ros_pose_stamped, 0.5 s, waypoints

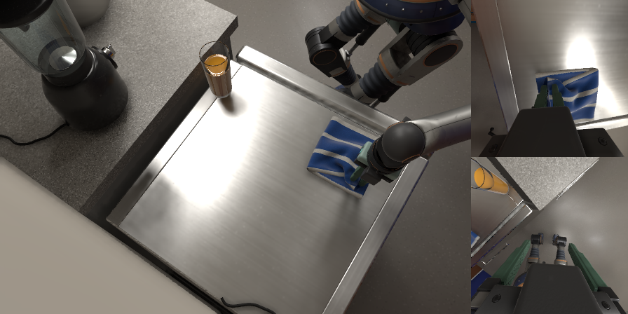R 410 16 256, 0 0 -100, 0 -100 0, 80. L 296 548 25, 12 -11 -99, 73 -66 17, 10. Camera 550 845 941, 0 -41 -91, -98 19 -9
right_pose: {position: {x: 0.4103, y: 0.0159, z: 0.2564}, orientation: {x: 1.000, y: 0.000, z: 0.000, w: 0.000}}
right_gripper: {position: 0.0800}
left_pose: {position: {x: 0.2958, y: 0.5484, z: 0.0247}, orientation: {x: 0.911, y: 0.404, z: 0.034, w: 0.076}}
left_gripper: {position: 0.0100}

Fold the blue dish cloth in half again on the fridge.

right_pose: {position: {x: 0.4104, y: 0.0159, z: 0.2563}, orientation: {x: 1.000, y: 0.000, z: 0.000, w: 0.000}}
left_pose: {position: {x: 0.2930, y: 0.5497, z: 0.0209}, orientation: {x: 0.912, y: 0.404, z: 0.031, w: 0.065}}
left_gripper: {position: 0.0060}
